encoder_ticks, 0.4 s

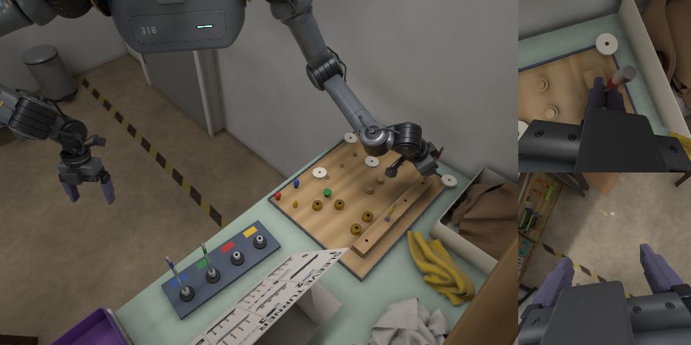R joints 56 72 -93 134 -62 -45 151, 303 -301 893, 25 -4 -97, -18 -98 0, 94. L joints -13 26 18 92 54 -76 32, 284 685 857, -8 63 -78, 99 13 0, 7. Torso joints 495. Base. Camera 874 127 1632, -63 4 -77, 9 100 -2
2687,2865,988,3568,1348,1539,3770,94,1898,2339,2247,3091,2662,1178,2408,7,495,0,0,2048

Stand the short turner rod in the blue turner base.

2687,2864,988,3568,1348,1539,3771,94,1825,2493,2066,3239,2799,1041,2446,0,495,0,0,2048
